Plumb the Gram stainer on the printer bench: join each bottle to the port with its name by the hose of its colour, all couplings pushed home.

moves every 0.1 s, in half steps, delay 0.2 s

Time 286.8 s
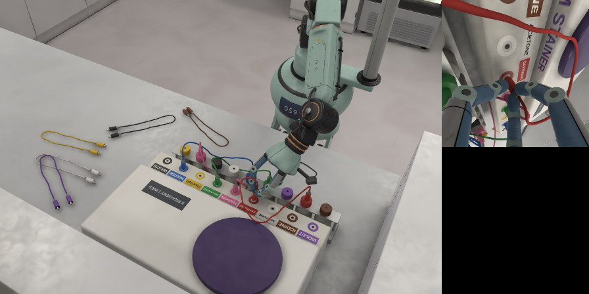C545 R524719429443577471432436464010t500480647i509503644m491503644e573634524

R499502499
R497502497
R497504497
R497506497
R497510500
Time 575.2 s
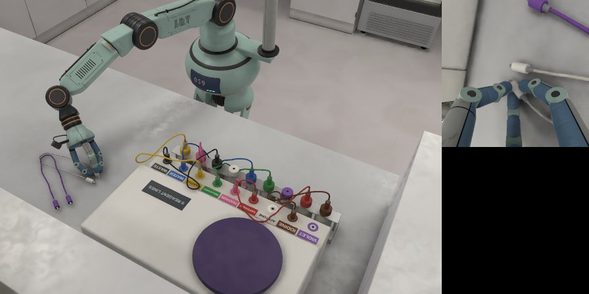C545 R400753478544567440461575554011t500486646i514506648m489503649e432685575

R511468508501498499500
R529458525508496497500
R547454543515496496500
R559460554518494495500
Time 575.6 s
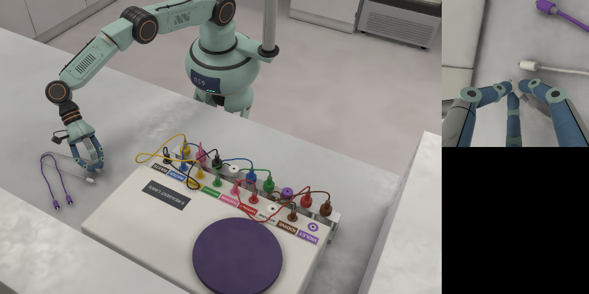C545 R402748480545567441461574554011t500486646i514506648m489503649e432679575

R563472558518492495500
R566476558520490497500
R566476558521488498500
R565474560520488500500
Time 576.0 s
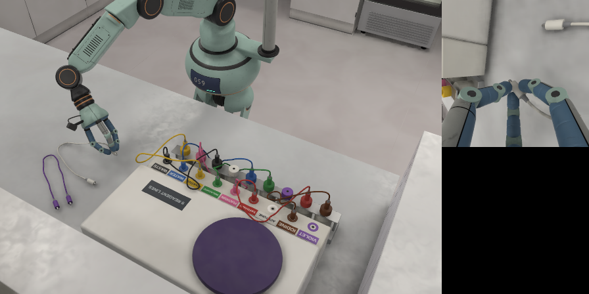C545 R415740492549572451461568562011t500486646i514506648m489503649e438659578

R562474560518488501500
R559474563518488501500
R558470564517486503500
R555464564514486505500
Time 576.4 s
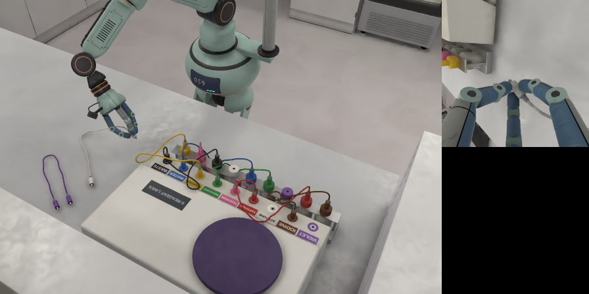C545 R429735506552578466455559567011t500486646i514506648m489503649e446643582

R549458564511486508500
R542450563510486510500
R538444562509486511500
R533442560507488513500
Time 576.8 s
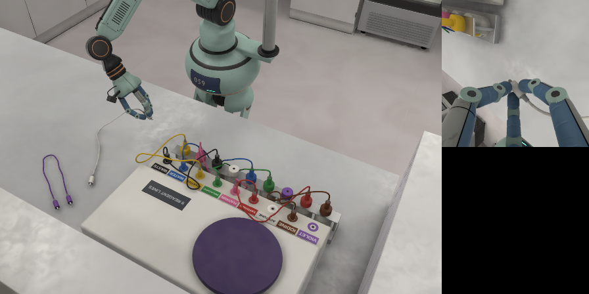C545 R441726520551583478446551567011t500486646i514506648m489503649e455630589

R532438559506488514500
R531434558503488514500
R529430556500490517500
R526428553499490518500
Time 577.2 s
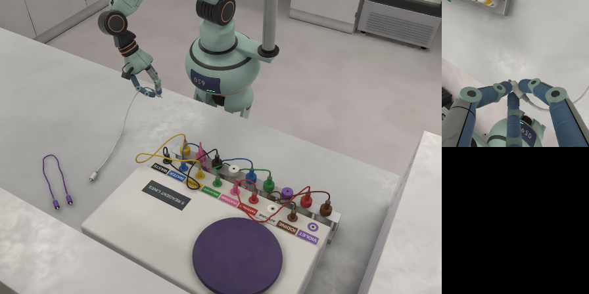C545 R448713534544589485436542564011t500486646i514506648m489503649e466617601

R523428551497490520500
R523426548498488523500
R525428546496484524500
R526432545496482527500
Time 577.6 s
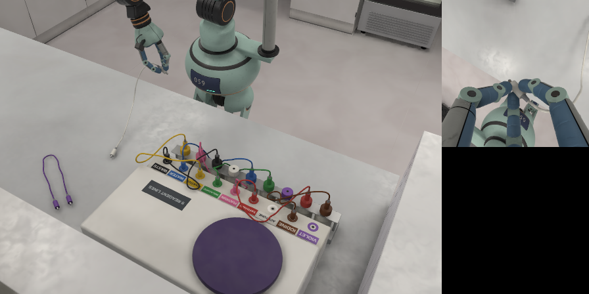C545 R453698546531594486426533558011t500486646i514506648m489503649e480607617

R525436541495482528500
R524442529496480527500
R523446522498478525500
R521454512496478524500
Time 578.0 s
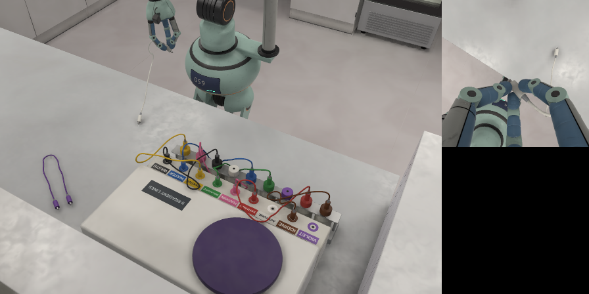C545 R458683555513598484413519546011t500486646i514506648m489503649e493602635

R521460507496476524500
R524470498499474521500
R527476493500474520500
R528482485500474520500
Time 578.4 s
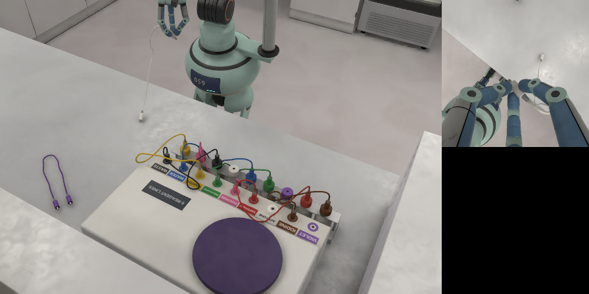C545 R463674557497598483404502529011t500486646i514506648m489503649e498602647

R534486480502472518500
R538496473503472517500
R541504467506472517500
R543510461506472517500
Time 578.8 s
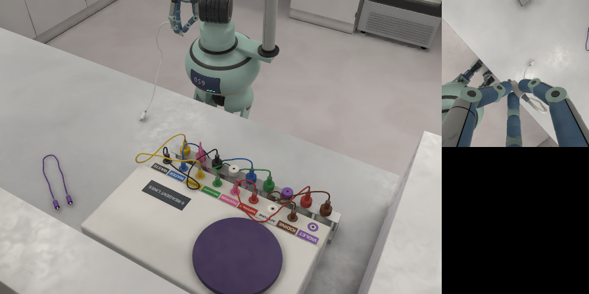C545 R469670554486597482401487509011t500486646i514506648m489503649e496602650

R547514454507470515500
R553520448507470515500
R556526443507472515500
R556530437507474515500
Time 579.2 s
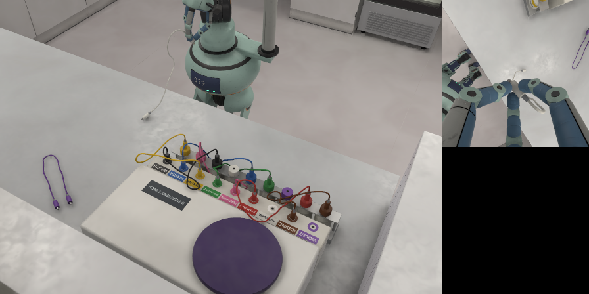C545 R479672545477596483404475486011t500486646i514506648m489503649e492602643

R551532433506476514500
R548532430504480513500
R546530424502482513500
R541528420499484513500
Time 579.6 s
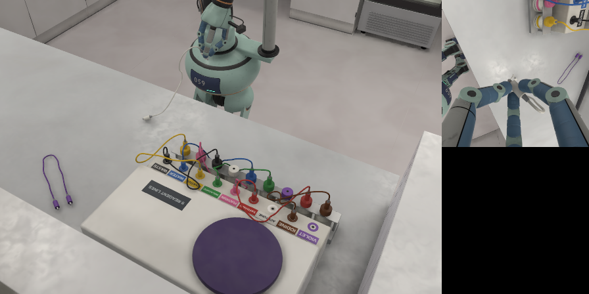C545 R491679530469594483412465467011t500486646i514506648m489503649e493603627

R538524420499486513500
R533522417496490513500
R528520416493492510500
R524518415492492509500
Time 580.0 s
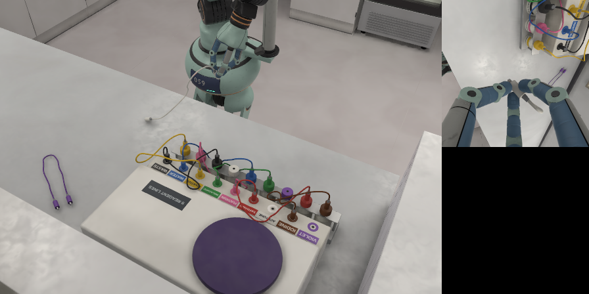C545 R500685513462590480420457457011t500486646i514506648m489503649e499608609

R520514413492494509500
R519516412489496509500
R519520412489496509500
R519522412489496509500
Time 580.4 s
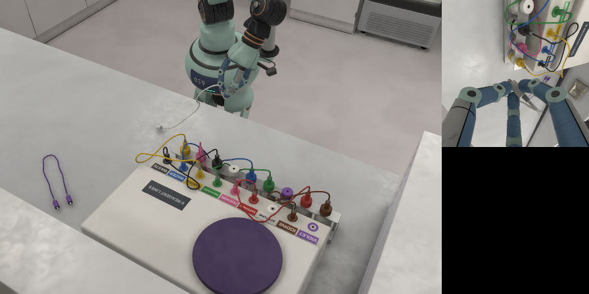C545 R505688494457586474426449456011t500486646i514506648m489503649e505616593

R520522413486496509500
R519528415485496510500
R516534421487494513500
R512546436493494513500
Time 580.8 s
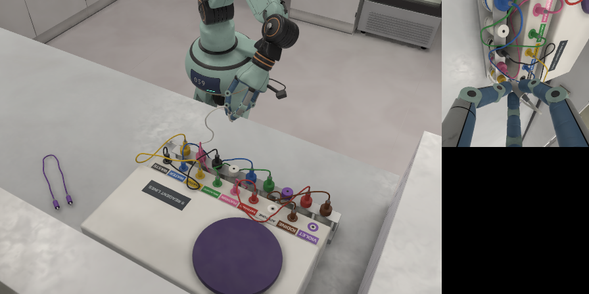C545 R509693474452581466430441459011t500486646i514505648m489503649e511628579

R508556455496496513500
R504550473500498508500
R501534490501498504500
R499518499
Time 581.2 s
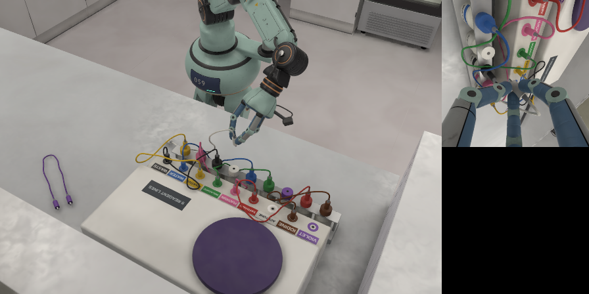C545 R512704462446575462437434459010t500486646i514505648m489503649e517641567

R500506500
hold
R500500500
hold
